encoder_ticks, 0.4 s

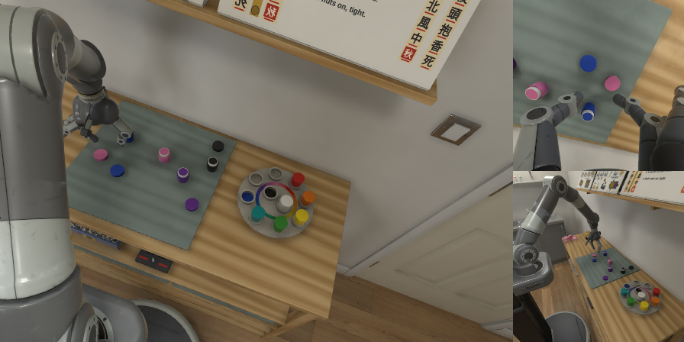R joints -24 39 6 98 -19 51 -86, 566 267 110, 0 -1 -100, -25 97 -1, 51, tips 0 -39 175, 30 125 157, 0 36 178, -30 123 159. Torso joints 805. Base. Camera 85 -201 926, 57 1 -82, 29 -94 19
1778,2495,2111,3157,1833,2627,1072,51,0,-39,175,30,125,157,0,36,178,-30,123,159,805,0,0,2048

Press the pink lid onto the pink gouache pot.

1740,2551,2115,3133,1834,2590,1127,51,0,-38,175,30,125,157,0,36,178,-30,126,156,805,0,0,2048
